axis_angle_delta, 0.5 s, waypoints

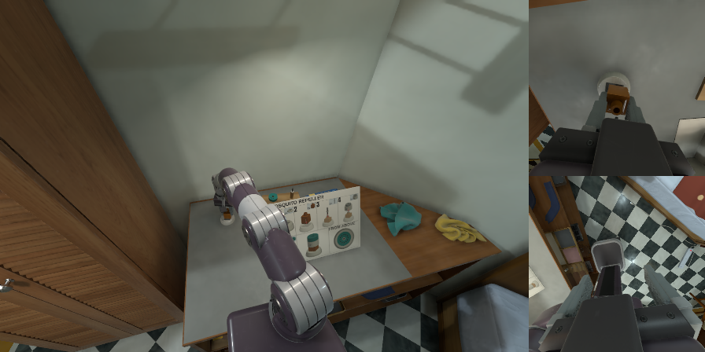R 311 -156 381, 0 0 -100, 0 -100 0, 94. L -94 706 68, 0 0 -100, 96 -27 0, 35. Base. Head 77 43. Camera -44 84 873, 16 71 -68, 98 -22 0

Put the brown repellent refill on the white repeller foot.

right position: 0.1 0.0 0.0
left position: -0.9 0.0 -0.1; rotation: 0.19 0.98 -0.06 0.3; gripper: 1.5
base: 0.0 0.0 0.0
